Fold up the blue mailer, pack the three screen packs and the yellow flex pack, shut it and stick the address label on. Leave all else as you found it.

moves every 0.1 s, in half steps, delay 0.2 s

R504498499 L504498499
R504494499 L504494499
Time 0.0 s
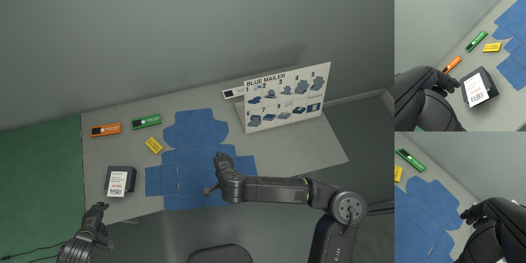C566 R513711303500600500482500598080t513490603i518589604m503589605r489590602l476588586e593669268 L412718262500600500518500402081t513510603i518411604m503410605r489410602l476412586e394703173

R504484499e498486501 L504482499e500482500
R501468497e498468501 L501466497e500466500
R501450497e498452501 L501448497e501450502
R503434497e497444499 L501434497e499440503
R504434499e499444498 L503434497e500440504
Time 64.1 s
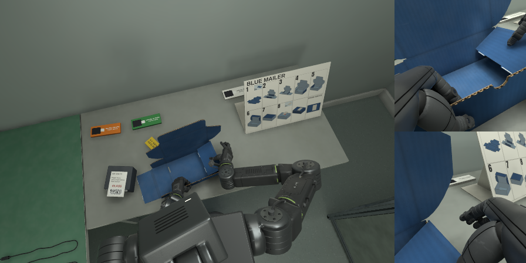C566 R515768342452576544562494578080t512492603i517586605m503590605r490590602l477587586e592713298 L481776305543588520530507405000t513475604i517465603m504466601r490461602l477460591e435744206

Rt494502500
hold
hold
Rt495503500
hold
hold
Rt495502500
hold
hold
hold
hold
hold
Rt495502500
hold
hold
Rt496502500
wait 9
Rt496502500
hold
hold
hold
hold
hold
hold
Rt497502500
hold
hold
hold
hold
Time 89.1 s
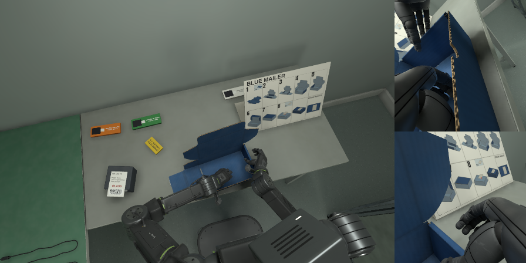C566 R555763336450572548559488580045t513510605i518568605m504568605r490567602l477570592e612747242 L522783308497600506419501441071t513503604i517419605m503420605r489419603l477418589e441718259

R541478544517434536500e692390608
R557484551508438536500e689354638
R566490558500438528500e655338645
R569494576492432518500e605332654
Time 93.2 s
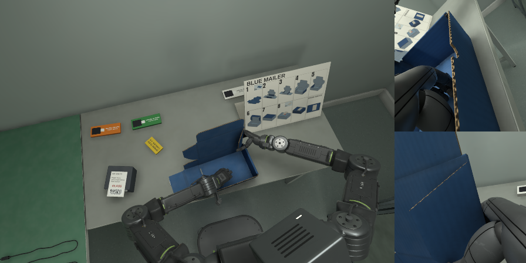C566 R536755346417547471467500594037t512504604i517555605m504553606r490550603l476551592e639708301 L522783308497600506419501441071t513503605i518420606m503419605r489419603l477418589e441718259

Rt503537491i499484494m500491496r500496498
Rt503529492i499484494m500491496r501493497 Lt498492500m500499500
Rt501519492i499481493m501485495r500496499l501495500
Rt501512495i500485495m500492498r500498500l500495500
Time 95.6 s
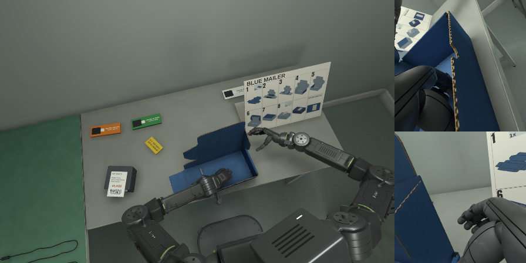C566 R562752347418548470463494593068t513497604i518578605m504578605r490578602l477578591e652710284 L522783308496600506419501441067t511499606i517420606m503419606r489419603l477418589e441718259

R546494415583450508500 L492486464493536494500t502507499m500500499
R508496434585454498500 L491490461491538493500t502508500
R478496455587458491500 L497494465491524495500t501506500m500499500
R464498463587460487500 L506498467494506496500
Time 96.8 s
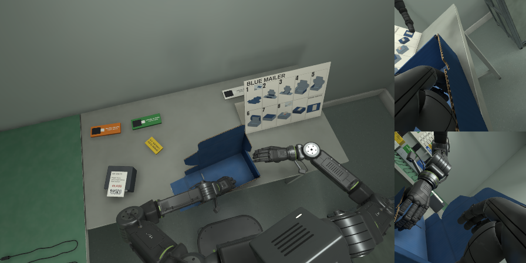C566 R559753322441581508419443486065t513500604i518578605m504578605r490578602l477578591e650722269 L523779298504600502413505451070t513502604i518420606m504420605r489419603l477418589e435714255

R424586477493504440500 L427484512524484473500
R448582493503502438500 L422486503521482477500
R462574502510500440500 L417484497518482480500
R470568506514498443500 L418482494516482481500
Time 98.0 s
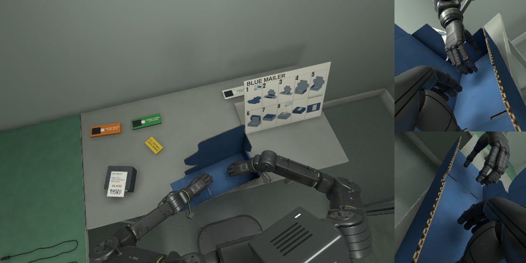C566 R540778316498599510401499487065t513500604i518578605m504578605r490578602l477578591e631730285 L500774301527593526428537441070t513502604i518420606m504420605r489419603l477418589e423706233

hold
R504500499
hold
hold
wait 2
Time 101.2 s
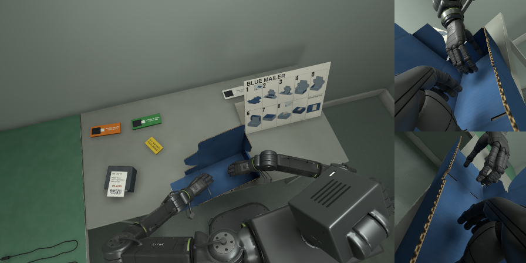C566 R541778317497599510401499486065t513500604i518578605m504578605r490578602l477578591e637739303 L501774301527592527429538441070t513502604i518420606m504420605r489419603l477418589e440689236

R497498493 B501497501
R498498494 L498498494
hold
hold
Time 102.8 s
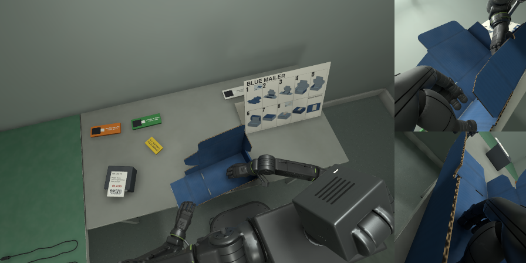C566 R540783315498599510400498491065t512499604i518577605m504578605r490578602l477578591e636742301 L488774273518574564481567428018t513477605i518446606m504448606r489447602l477443592e444692219

R503512503 L542502556490510502500t500497499i500504499
Rt501502501i500502500 L512496573494532500500t500490497i500506498m500503499
Rt501503500 L493494578496548500500t500499500i500501500m500500499
L488496574498560501500
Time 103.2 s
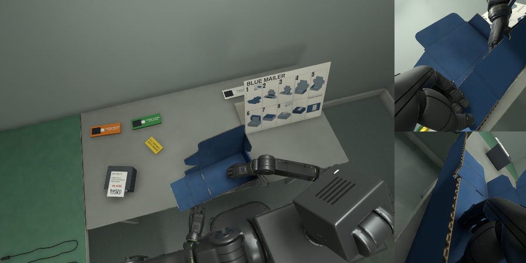C566 R540783315498599510400499491065t512499605i518577605m504578605r490578602l477578591e636742301 L498775278514578561482563424004t513469604i517453605m504452605r489452602l476449592e444695223

Rt501501500i500501500 L494498565499564503500m500499500
Rt501506501i500498500m500499500 L503498555497568503500i500499500m500498501
Rt500507501i500497500m500498500 L509500548495568504500m499498502
Rt500505501i500498500m500499500 L515498543494568507500m499497502
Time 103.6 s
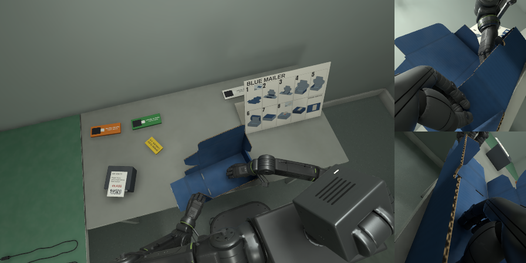C566 R540783315498599510400499491065t512500604i518577605m504578605r490578602l477578591e636742301 L497774288531578554461562433004t513469605i518452606m504453604r489452602l476449592e443692226

Rt500504500i500499500 L523498540492568507500e492500572
Rt500503500 L539496538490566513500
Rm500501500 L556496532486564519500
L573496516485554527500
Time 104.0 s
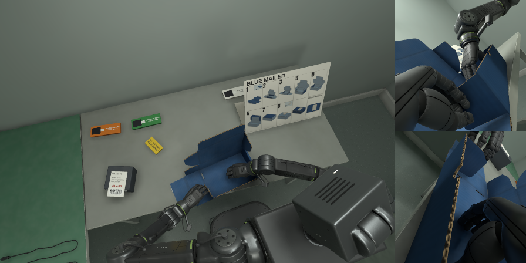C566 R540783315498599510400499491065t512499604i518577605m504577605r490578602l477578591e636742301 L501774294547580537436560451005t513470605i518452605m503452606r489452602l476449592e441692236

Ri500500501 L582496500486544529500m501500499
Rt500503501 L564496492490528523500m501501499
L536496494
L514498497498506505500i500498501
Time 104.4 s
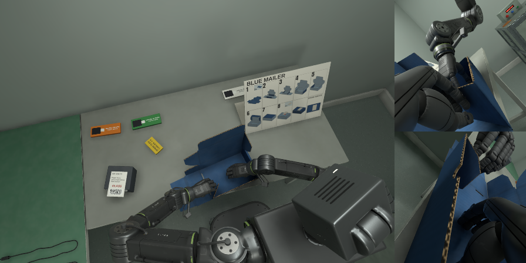C566 R540783315498599510400499491065t513499604i518577605m504577605r490578602l477578591e636742301 L512774296543589517417546469005t513470605i517453605m503451606r489452602l476449592e441690249

Rt500503500
Rt500508500i500497500m500499500
Rt500511501i500496500m500498500 Li501499500
Rt500510501
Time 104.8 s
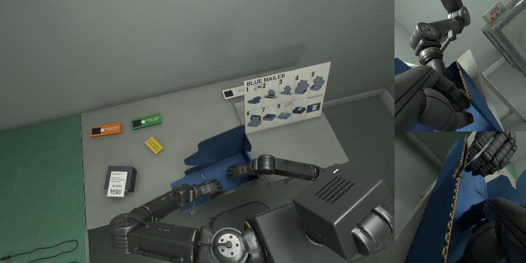C566 R540783315498599510400498491065t513499604i518577606m504577605r490578602l477578591e636742301 L514774296540591514414542472006t513470605i517452606m504451605r489452602l476449592e441689251

Rt500508501i500497500
Rt500506500i500498500m500501500
Rt500504500i500499500 Li500498500r500499500
Rt500503500 L474488506503490492500t500506500i500492499m500494500r500494500l500494500
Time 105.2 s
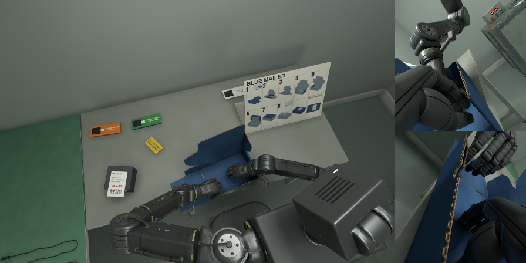C566 R540783315498599510400499491064t513500604i518578605m504576605r490578602l477578591e636742301 L514774296540591513414542472006t513470605i518452606m504451605r489451602l476449592e441689251

Rm500501500 L436474513508476482500t500512500i500485499m500488500r500492500l500491500
Ri499500500 L398470515510470466500t500516500i500478498m500486500r500488500l500485500
Rt500502500 L373474512514470454500t500518500i499475497m500484500r500486501l500486500
L372486514504466445500i499487500m500488500l501489500
L386498522486460439500i500498501r500490500
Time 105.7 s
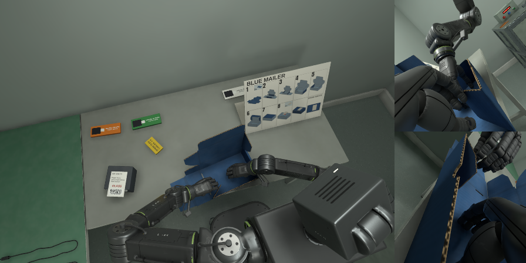C566 R540783315498599510400499491065t513500604i518578605m504577605r490578602l477578591e636742301 L504770298549585521423553464033t513482605i518435604m504439605r489442602l476438592e441689241

L403506526470454435500i500505502l500496499
Rm500501500 L412510529460450432500
L416512527457450431500
L418514526457448431500l500499500
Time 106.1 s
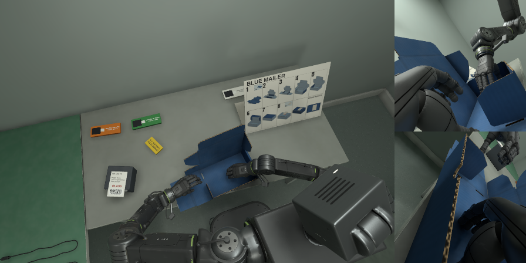C566 R540783315498599510400499491065t512499604i518578605m504577605r490578602l477578591e636742301 L486769301569566529455570445051t513492605i518428605m504430605r489430602l477429592e442695242

L427512538452452433500
L439512552446456435500
L451510571441462438500
L461508587435468440500
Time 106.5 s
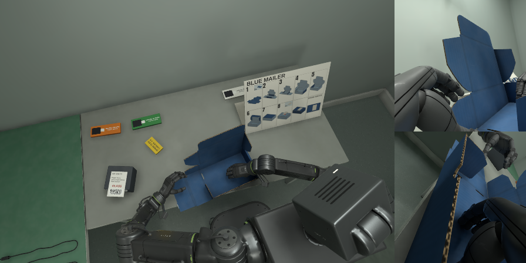C566 R540783315498599510400499491066t512499604i518578605m504578605r490578602l477578591e636742301 L474770306582545535500561421051t513492605i517429605m504430605r489429602l477427592e444701245

L468506597431472439500
L471506600431474439500
L509508587445478453500
L562512568
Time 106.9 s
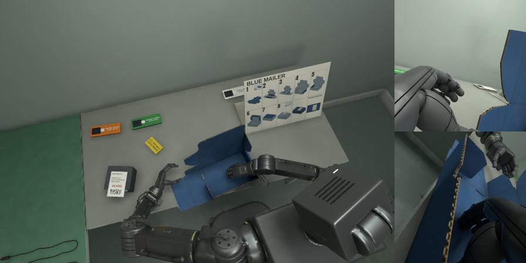C566 R540783315498599510400499491066t512499604i518578605m504578605r490578602l477578591e636742301 L467771320589529536530524408051t513492605i517429605m504430605r489429602l477427592e446702251

L586510526485492489500
L579506477
L565502446
L561504437
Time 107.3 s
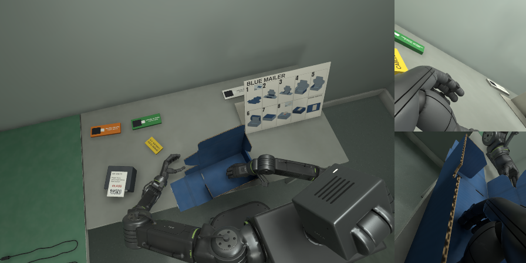C566 R540783315498599510400499491066t513499604i518578605m504578605r490578602l477578591e636742301 L475772330590521538539500408051t513492605i517429605m504430605r489429602l477427592e446703252

L571504452
L580504474500502500500
L585502503t499503499e508516510
L583500525
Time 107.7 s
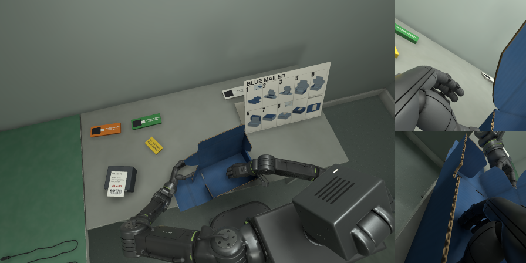C566 R540783315498599510400499491066t513499604i518578605m504578605r490578602l477578591e636742301 L487773320590521539540500408048t513490605i517429605m504430605r489429602l477427592e445703247

L566500530t499503499
hold
Lt500501500
L505500502
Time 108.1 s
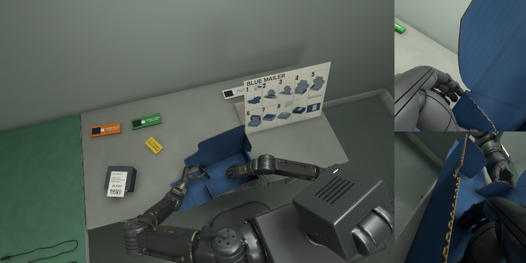C566 R540783315498599510400499491066t513499604i518578605m504578605r490578602l477578591e636742301 L498773324590521538539500408051t512493604i517429605m504430605r489429602l477427592e447706250

L503500501
Lt501499501
hold
hold
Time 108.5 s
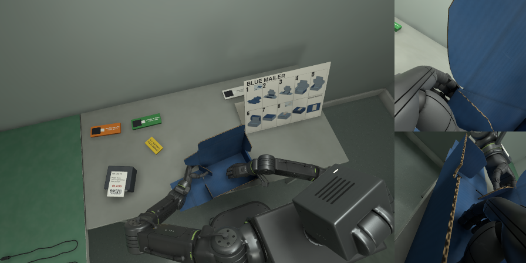C566 R540783315498599510400499491065t513500604i518578605m504578605r490578602l477578591e636742301 L499773324590521538539500408052t512494604i517429605m504430605r489429602l477427592e447706250

Lt501498500
L503500503t501498500
hold
hold
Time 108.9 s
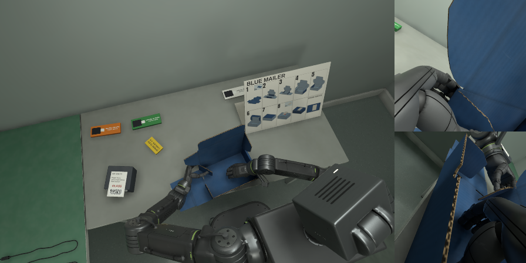C566 R540783315498599510400499491065t512500604i518578605m504578605r490578602l477578591e636742301 L499773324590521538539500408051t512493604i517429605m504430605r489429602l477427592e447706250

hold
hold
L511502506t500499500i500505500m500504500r500504500l500504500
L520504512t500499500i500506500m500505500r500505500l500505500
L528508517t501500500m500505500r500505500l500505500
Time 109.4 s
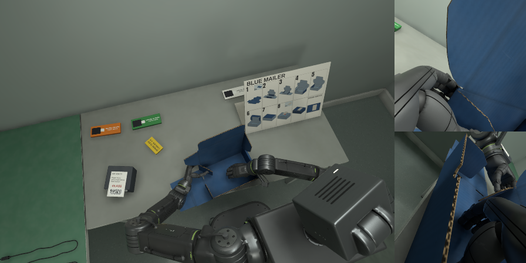C566 R540783315498599510400499491065t512500604i518578605m504578605r490578602l477578591e636742301 L499773324590521538539500408051t513493604i517429605m504430605r489429602l477427592e447707250

L530508516t500501500i500505500m500505500r500505500l500505500
L522506513t500501500i500505500m500505500r500505500l500505500
L514504507t499500500m500505500r500505500l500505500
Lt500499500i500504500m500505500r500505500l500505500
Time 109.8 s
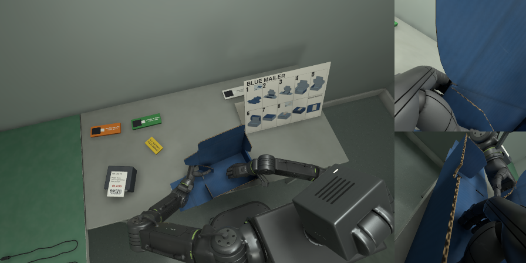C566 R540783315498599510400499491065t513500604i518578605m504578605r490578602l477578591e636742301 L503775327590521538539500408045t513493604i517436605m504436605r489435602l477434592e449709252

Li500504500m500505500r500505500l500505500
Li500504500m500505500r500505500l500505500
Li500504500m500505500r500505500l500505500
Li500504500m500505500r500505500l500505500
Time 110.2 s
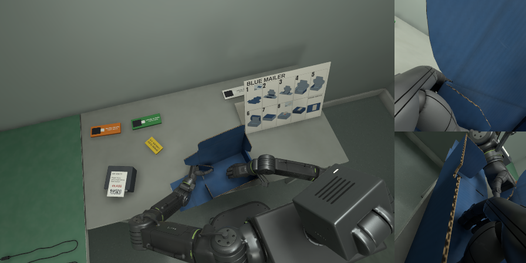C566 R540783315498599510400499491065t512500604i518578605m504578605r490578602l477578591e636742301 L504775327590521538539500408039t513493604i517442605m504442605r489442602l477440592e449709253

Li500504500m500505500r500505500l500505500
Li500504500m500505500r500506500l500505500
Li500504500m500505500r500506500l500505500
Li500504500m500505500r500506500l500505500
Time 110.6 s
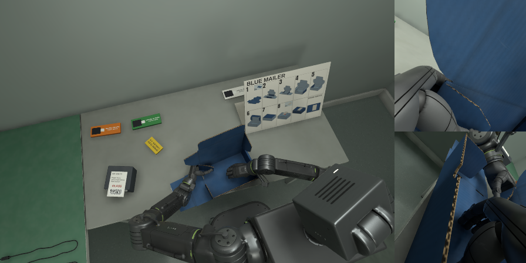C566 R540783315498599510400499491065t513500604i518578605m504578605r490578602l477578591e636742301 L504775327590521538539500408033t513493604i517446605m504448605r489448602l476447592e449709253

Lt500489500i500498501m499495500r500498500l500499500
Lt500493500i500485500m500482499r499480500l500483500
Lt500498500i500478499m500473498r499473498l500478500
Li500483499m500483499r501481499l501484500
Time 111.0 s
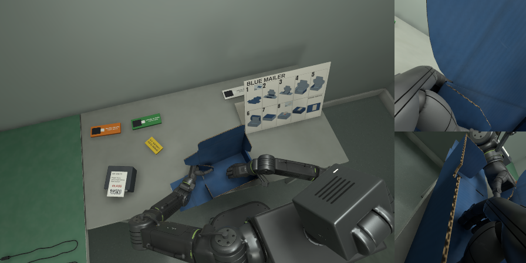C566 R540783315498599510400499491065t513500604i518578605m504578605r490578602l477578591e636742301 L504775327590521538539500408030t513488605i517445606m503445606r489447603l476447592e449709253

Lt500503500i500492500m500493500r501492499l501491499
Lt500502500m500501501r501500500l501496500
Lt500502500
Li500501500m500501500l500499500
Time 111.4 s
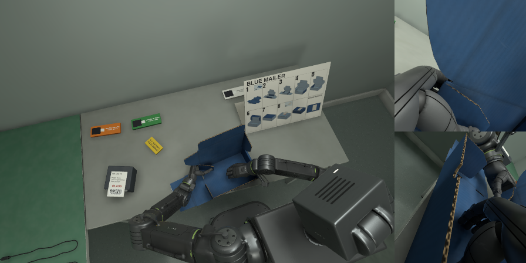C566 R540783315498599510400499491065t512500604i518578605m504578605r490578602l477578591e636742301 L504775327590521538539500408050t513491605i517429605m503428605r490428602l477428592e449709253

L500500500t500501500
L480498493
L453498484
L425496474
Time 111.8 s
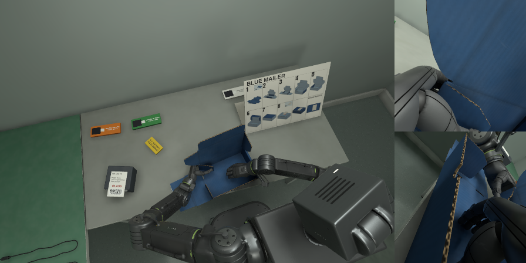C566 R540783315498599510400499491065t512500604i518578605m504578605r490578602l477578591e636742301 L504775327590521538539500408051t513492605i517429605m503429605r490429602l477428592e449709252

L409494467499500503500
L401490462498500505500
L397488457499500507500e478458472
L406486443516502524500
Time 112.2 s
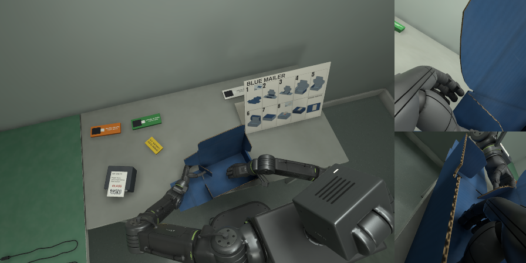C566 R540783315498599510400499491065t513500604i518578605m504578605r490578602l477578591e636742301 L492774323590522538539500408051t513493605i517430605m503429605r490429602l477427592e446704248

L424480427538506547500
L438478415556510566500
L448478409565512575500
L460482410563514582500
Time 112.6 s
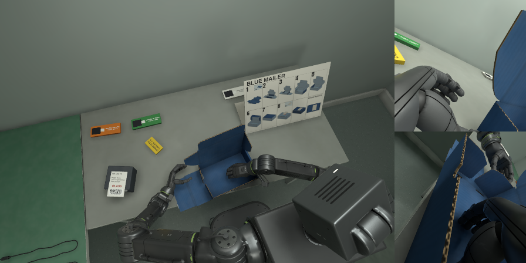C566 R540783315498599510400499491065t513500604i518578605m504578605r490578602l477578591e636742301 L477772314586532540536517408051t513493605i517430605m503429605r490429602l477427592e443699241

L476486413558518587500
L491492413551522590500
L502496413545522592500
L506498413542524593500
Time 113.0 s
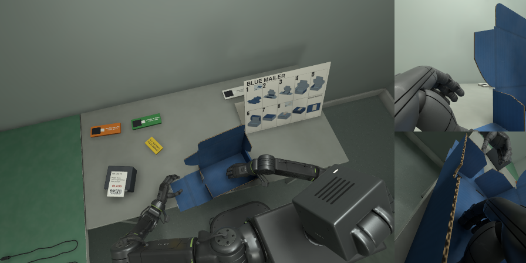C566 R540783315498599510400499491066t512500604i518578605m504578605r490578602l477578591e636742301 L470770299569554548511558420051t513493605i517430605m503429605r490429602l477427592e442694231

L509502415540522594500
L519530406531512572500
L532564401519498542500
L535586426509492518500e511562522
